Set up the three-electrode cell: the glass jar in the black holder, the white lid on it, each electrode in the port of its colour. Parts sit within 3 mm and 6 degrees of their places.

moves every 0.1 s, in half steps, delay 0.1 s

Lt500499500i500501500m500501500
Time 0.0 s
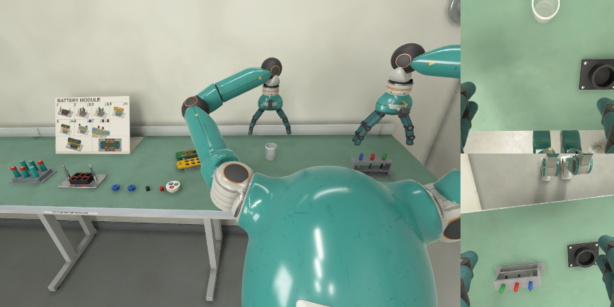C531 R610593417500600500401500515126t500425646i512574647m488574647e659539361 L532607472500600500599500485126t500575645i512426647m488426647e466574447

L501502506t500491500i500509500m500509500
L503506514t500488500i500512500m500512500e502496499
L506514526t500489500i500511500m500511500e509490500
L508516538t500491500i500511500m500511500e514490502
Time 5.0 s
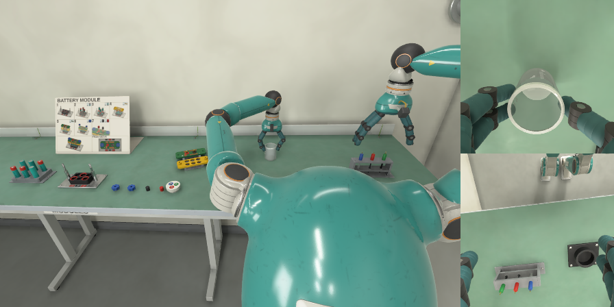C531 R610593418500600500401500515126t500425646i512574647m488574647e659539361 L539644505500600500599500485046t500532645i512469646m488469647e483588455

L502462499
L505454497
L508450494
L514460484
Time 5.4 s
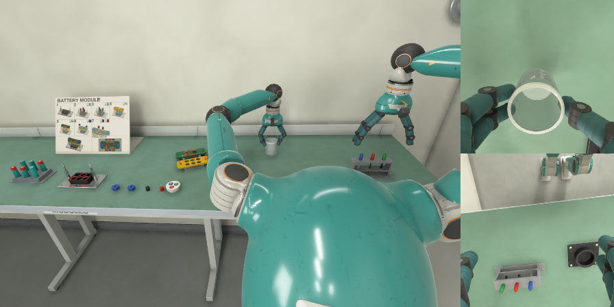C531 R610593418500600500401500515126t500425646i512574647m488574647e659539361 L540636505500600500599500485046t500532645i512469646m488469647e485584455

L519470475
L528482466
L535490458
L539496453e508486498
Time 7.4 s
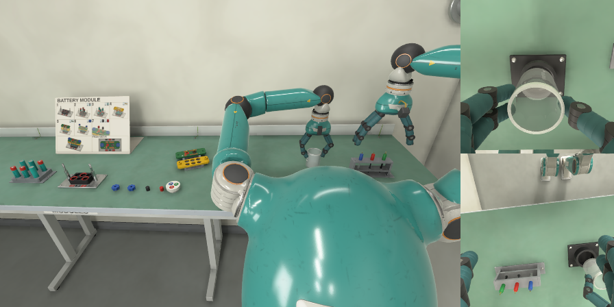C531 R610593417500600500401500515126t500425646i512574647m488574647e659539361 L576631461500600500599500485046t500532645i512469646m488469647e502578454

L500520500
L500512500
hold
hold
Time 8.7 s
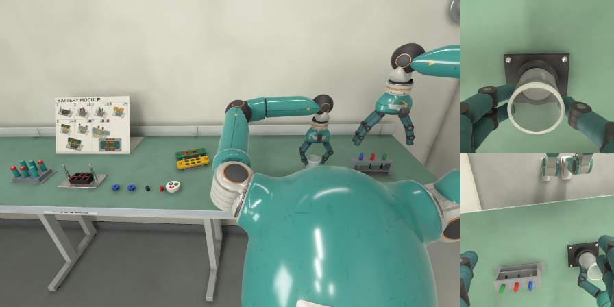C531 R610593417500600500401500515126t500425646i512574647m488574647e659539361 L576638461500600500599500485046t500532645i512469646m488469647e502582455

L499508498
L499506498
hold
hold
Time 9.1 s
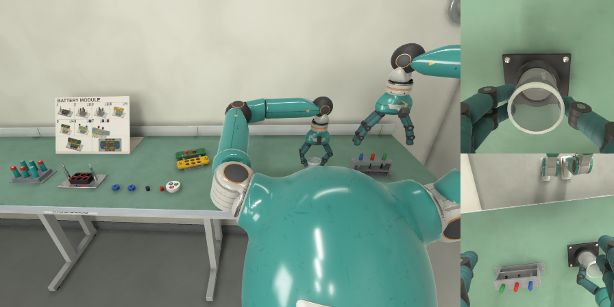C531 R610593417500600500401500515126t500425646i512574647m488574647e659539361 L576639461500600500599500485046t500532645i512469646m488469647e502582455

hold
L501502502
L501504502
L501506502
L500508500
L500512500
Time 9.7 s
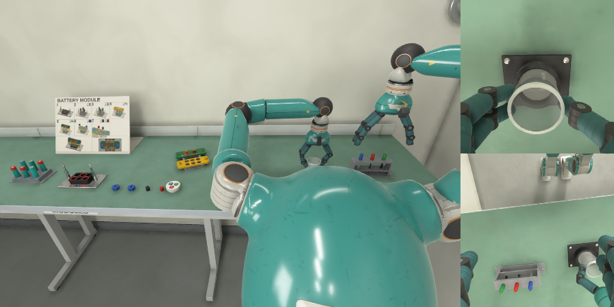C531 R610593417500600500401500515126t500425646i512574647m488574647e659539361 L576640461500600500599500485046t500532645i512469646m488469646e502583455

L500514500
L500512500
L502510499
L502508499
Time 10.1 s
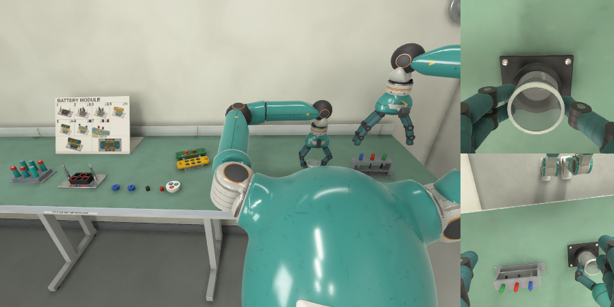C531 R610593417500600500401500515126t500425646i512574647m488574647e659539361 L576643461500600500599500485046t500532645i512469646m488469646e502584455

L500506500
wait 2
Lt500491498i500507499m500508499
Lt500499500i500500501m500501500
Lt500502500i500498500m500499500
Lt500503500i500497500m500497500
Lt500503500i500496500m500496500
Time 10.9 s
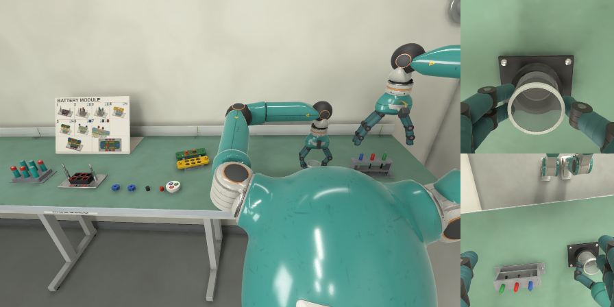C531 R610593417500600500401500515126t500425646i512574647m488574647e659539361 L576644461500600500599500485048t500533645i512468647m488467647e502585455

Lt500508500i500492500m500492500
Lt500515500i500485500m500485500
hold
hold
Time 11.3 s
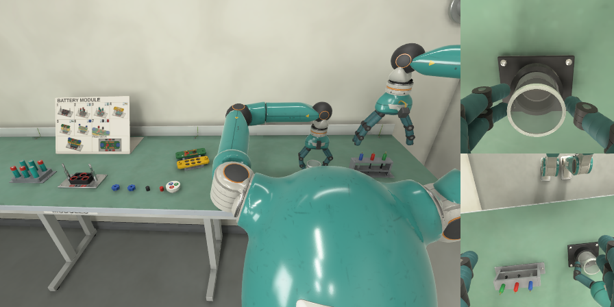C531 R610593417500600500401500515126t500425646i512574647m488574647e659539361 L576644461500600500599500485064t500541646i512460647m488460647e502585456

hold
Li500498500
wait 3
L500498500
hold
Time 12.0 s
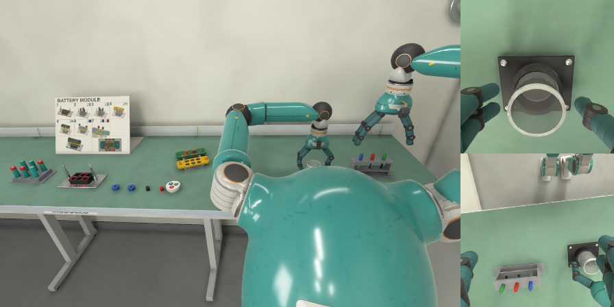C531 R610593417500600500401500515126t500425646i512574647m488574647e659539361 L576644461500600500599500485081t500550645i512451647m488451647e502585456

L500496500
L500496500
L500490500
L497482499
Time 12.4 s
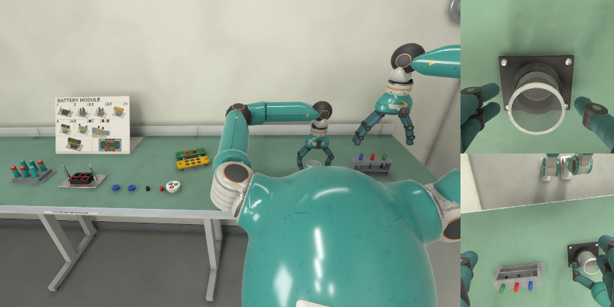C531 R610593417500600500401500515126t500425646i512574647m488574647e659539361 L576644461500600500599500485081t500550645i512451647m488451647e502585455

L497474499
L499468498
L500462500
L501458502e501470493
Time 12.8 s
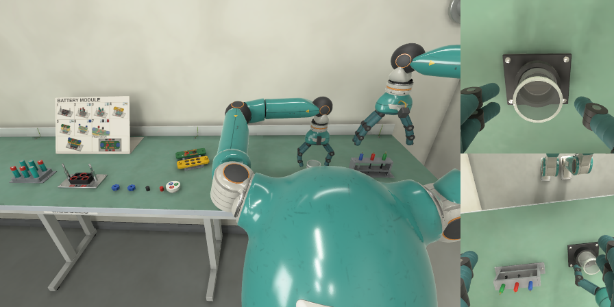C531 R610593417500600500401500515126t500425646i512574647m488574647e659539361 L576637461500600500599500485081t500550645i512451647m488451647e502581455

L500466500e504474494
L500482500
hold
hold
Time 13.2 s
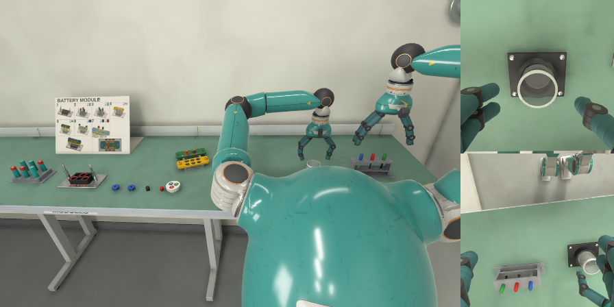C531 R610593417500600500401500515126t500425646i512574647m488574647e659539361 L576632461500600500599500485081t500550645i512451647m488451647e502578454

hold
L489496501500498500500
L475490499500496500500
L458484497500494500500
L446480496500492500500
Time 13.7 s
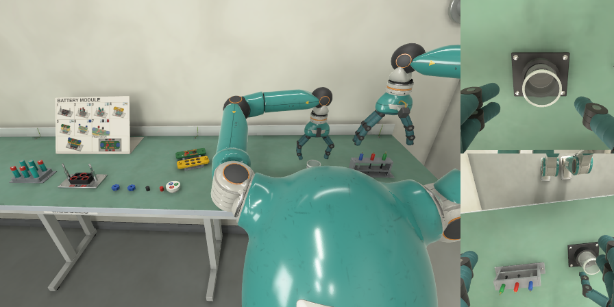C531 R610593417500600500401500515126t500425646i512574647m488574647e659539361 L573630461500600500599500487081t500550645i512451647m488451647e497577454

L432478494500488500500
L419480494500484500500
L411486496498480501500
L409492497498478501500
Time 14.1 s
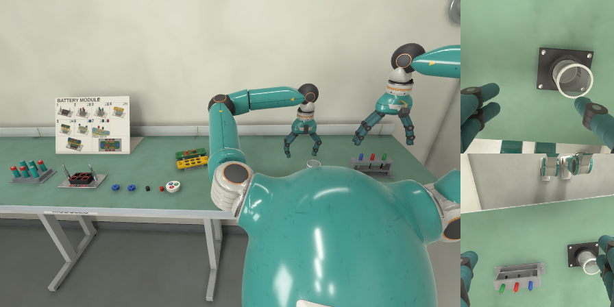C531 R610593417500600500401500515126t500425646i512574647m488574647e659539361 L560626460500600501600500495081t500550645i512451647m488451647e485575453

L409498497498476501500
L411502496500476500500
L411502496500474500500e417496464
L409502497499474503500e419494458
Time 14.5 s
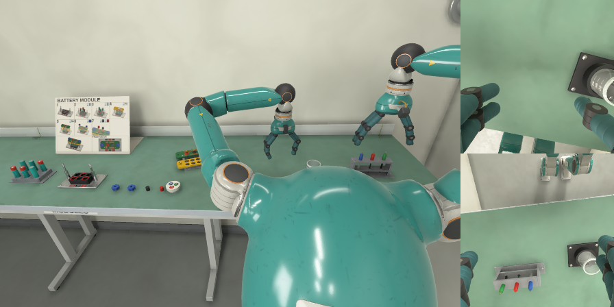C531 R610593418500600500401500515126t500425646i512574647m488574647e659539361 L538626459501600501599499515081t500550645i512451647m488451647e461575445

L407502498499476503500
L407506498498476501500
L409506497500474500500
L408504495500474500500
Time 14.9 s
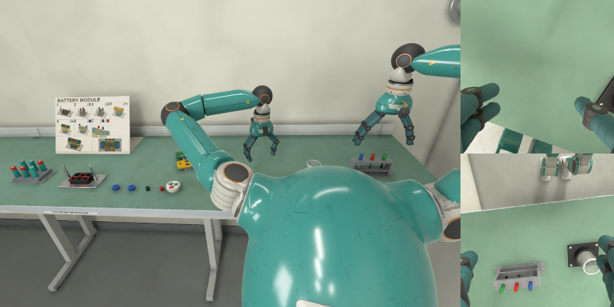C531 R610593417500600500401500515126t500425646i512574647m488574647e659539361 L518627458500600500594500533081t500550645i512451647m488451647e444575434

L408502495500476500500
L408504495498476501500
L410504494499474503500
L411504496499474503500
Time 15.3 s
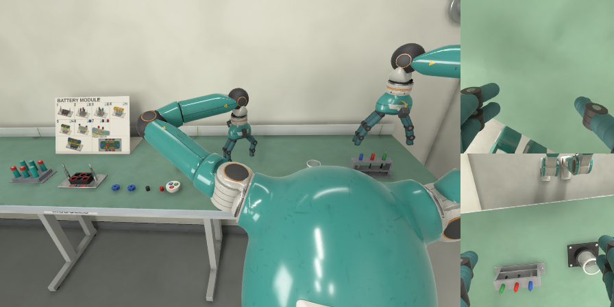C531 R610593417500600500401500515126t500425646i512574647m488574647e659539361 L500627457501600500588499548081t500550645i512451647m488451647e433576423

L411502496500476500500
L411502496500476500500
L408502495500474500500
L407502498500474500500
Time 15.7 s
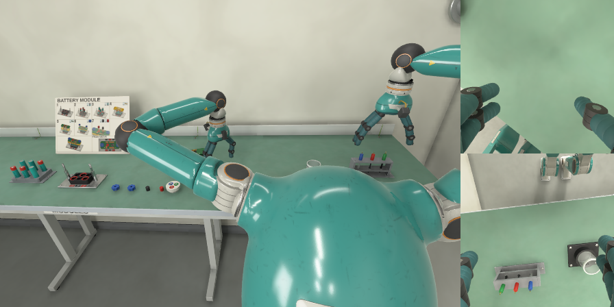C531 R610593417500600500401500515126t500425646i512574647m488574647e659539361 L481628455501600500577499564081t500550645i512451647m488451647e424577407

L407502498501476502500
L409502497499476503500e485502443
L411502496498474501500e487506448
L408504495500474500500e490504449
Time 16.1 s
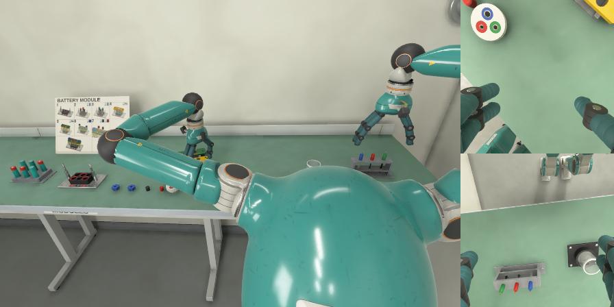C531 R610593417500600500401500515126t500425646i512574647m488574647e659539361 L461628455500600500564500577081t500550645i512451647m488451647e420576393

L406504496501476502500e492502453
L408508495501476502500
L418516497500478500500
L434526497500480500500
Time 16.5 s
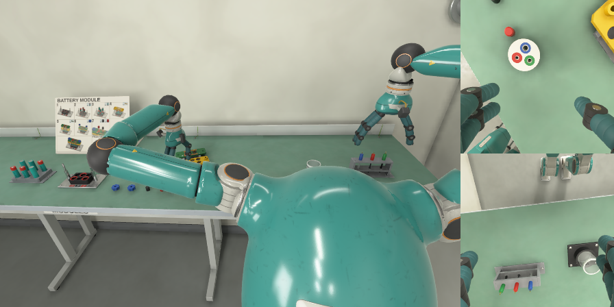C531 R610593417500600500401500515126t500425646i512574647m488574647e659539361 L439630453500600500546500589081t500550645i512451647m488451647e418577381

L462538499
L484548499501496502500
L498544501
L503532501
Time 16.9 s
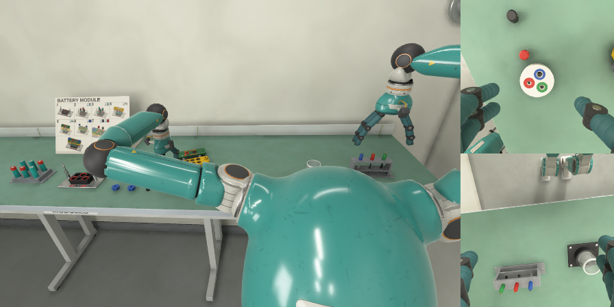C531 R610593417500600500401500515126t500425646i512574647m488574647e659539361 L431637453500600500540500592081t500550645i512451647m488451647e418577379

L503518501
L500506500
L500500500
hold
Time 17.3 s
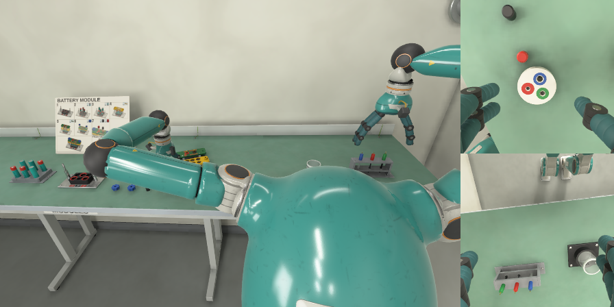C531 R610593417500600500401500515126t500425646i512574647m488574647e659539361 L432642453500600500540500592081t500550645i512451647m488451647e418576380

Lt500495500i500504500m500504500
L500504500t500496500i500502500m500503500
L500512500t500491500i500506500m500507500
L502520499t500501500i500501500m500501500
L502524499t500495500i500506500m500506500
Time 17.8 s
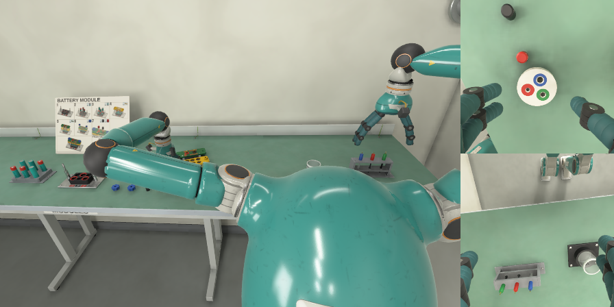C531 R610593417500600500401500515126t500425646i512574647m488574647e659539361 L432643453500600500540500592072t500544645i512455647m488456647e418576380

L500532500t500502500i500501500m500500501
L500536500m500499500
L501532502t500502500m500498500
L500528500
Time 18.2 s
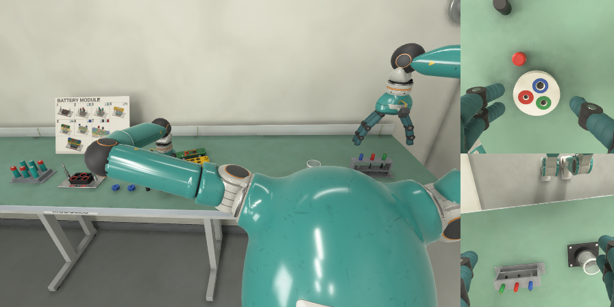C531 R610593417500600500401500515126t500425646i512574647m488574647e659539361 L432651453500600500540500592071t500545645i512457647m488456647e418576381

L500522500e497508504
L502516499
hold
L500504500
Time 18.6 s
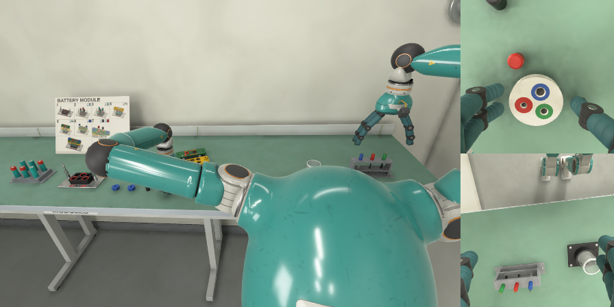C531 R610593417500600500401500515126t500425646i512574647m488574647e659539361 L432654453500600500540500592072t500545645i512457647m488456647e418577382

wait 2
Lt500496500i500504500m500504500
Lt500488500i500512500m500512500
Lt500488500
Lt500493500i500506500m500507500
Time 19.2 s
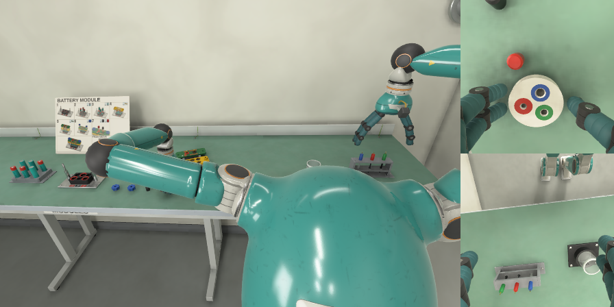C531 R610593417500600500401500515126t500425646i512574647m488574647e659539361 L432655453500600500540500592059t500539646i512463647m488462647e418577382

Lt500496499i500503499m500503499
Lt500490498i500508499m500507499
Lt500483496i500513497m500512497
Lt500483496i500513498m500513498
Lt500482495i500515497m500515497
Li500515497
Lt500482496
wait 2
L502488499
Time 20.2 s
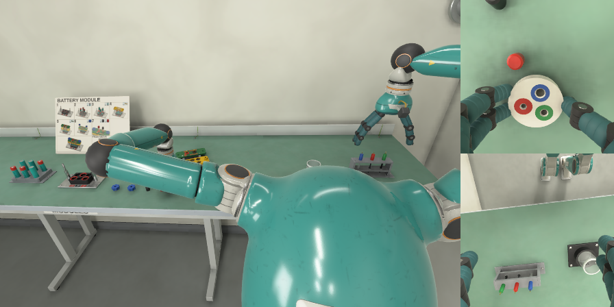C531 R610593417500600500401500515126t500425646i512574647m488574647e659539361 L432655453500600500540500592050t500533645i512466646m488466646e418577382

L501474497
L499460498
L500448500
L503436501
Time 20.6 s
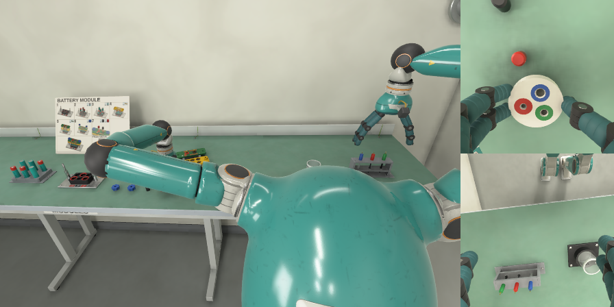C531 R610593417500600500401500515126t500425646i512574647m488574647e659539361 L432650453500600500540500592050t500533645i512466646m488466646e418577381

L507428501
L518434500
L532448502498504501500
L547464505498506501500
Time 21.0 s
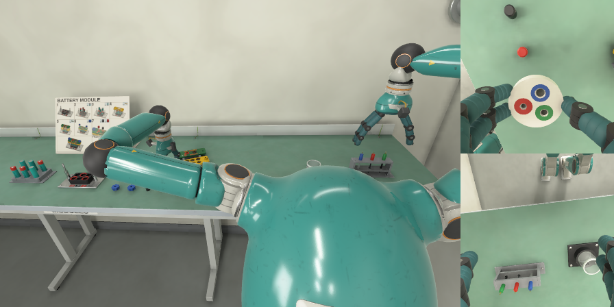C531 R610593417500600500401500515126t500425646i512574647m488574647e659539361 L434636453500600501540499592050t500533645i512466646m488466646e418576379

L561476505500508500500
L573486503500508500500
L580492502499508498500
L582496503499508498500
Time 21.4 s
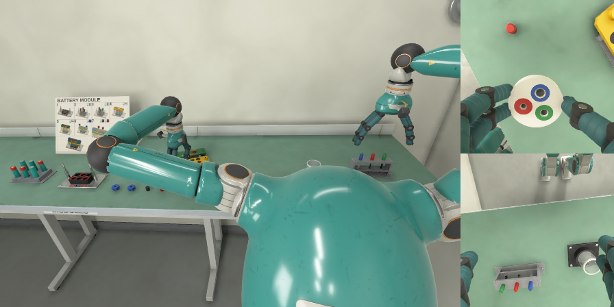C531 R610593417500600500401500515126t500425646i512574647m488574647e659539361 L446630454499600500545500590050t500533645i512466646m488466646e418576385

L585496504500508500500
L587496503500510500500
L585498504499510498500
L583498505499508498500
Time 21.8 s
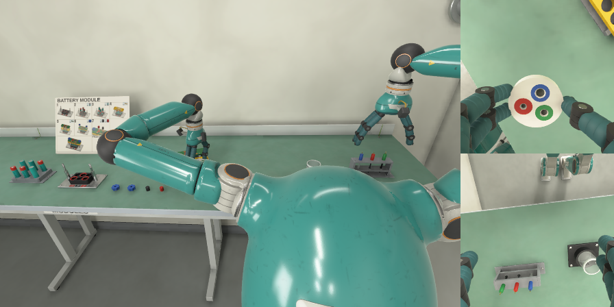C531 R610593417500600500401500515126t500425646i512574647m488574647e659539361 L467629455499600500551500586050t500533645i512466646m488466646e421576398

L581496506500508500500
L583494505500508500500
L583494505500508500500e532494564
L581494504502510499500
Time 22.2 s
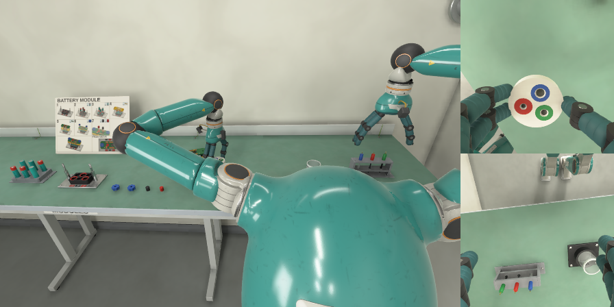C531 R610593417500600500401500515126t500425646i512574647m488574647e659539361 L482628456499600500556500583050t500533645i512466646m488466646e425577409

L580494502502510499500
L581494502499508498500
L585492504499508498500
L584492507500508500500
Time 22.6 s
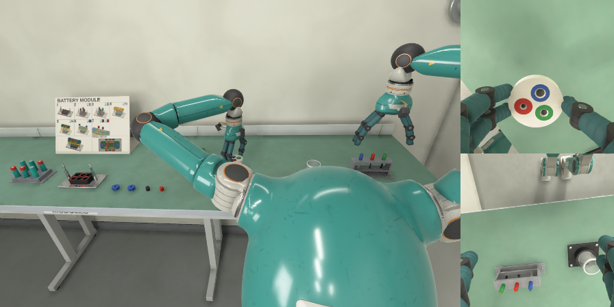C531 R610593417500600500401500515126t500425646i512574647m488574647e659539361 L502627457500600500562500579050t500533645i512466646m488466646e437576426

L581494506500508500500
L581496504499508498500
L582496503499510498500e567490549
L582496503500510500500
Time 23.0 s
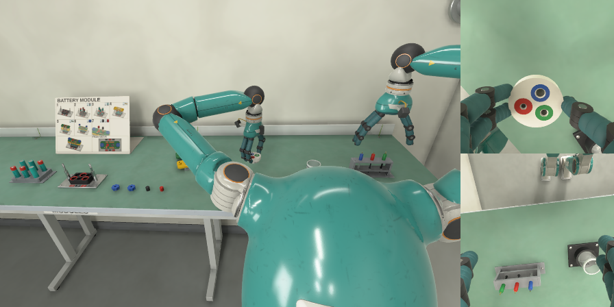C531 R610593417500600500401500515126t500425646i512574647m488574647e659539361 L520626458500600500566500575050t500533645i512466646m488466646e450575439

L582494503502508499500
L581494504502508499500
L581492506500508500500
L583494505500508500500
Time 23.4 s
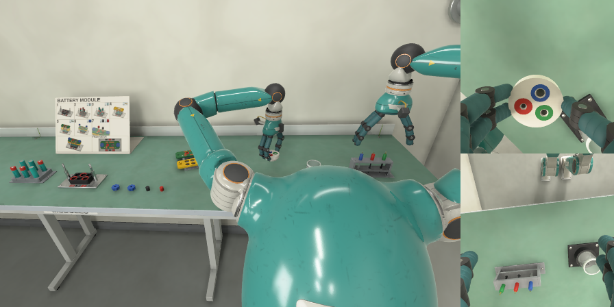C531 R610593417500600500401500515126t500425646i512574647m488574647e659539361 L537625459500600500571500570050t500533645i512466646m488466646e467574447

L583494505501508497500
L582494503501510497500e575490516
L581496504500510500500
L583496505500508500500
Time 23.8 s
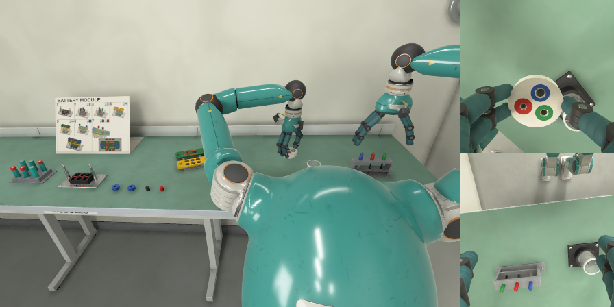C531 R610593418500600500401500515126t500425646i512574647m488574647e659539361 L555624460500600500576500565050t500533645i512466646m488466646e484572452

L583498505500508500500
L578500503502508499500
L568508502502508499500
L545524500
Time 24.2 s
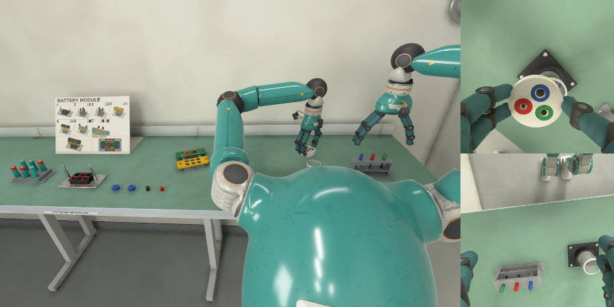C531 R610593418500600500401500515126t500425646i512574647m488574647e659539361 L573624461499600500580501561050t500533645i512466646m488466646e501573453

L521536501
L505536502
L500528500
L499516498
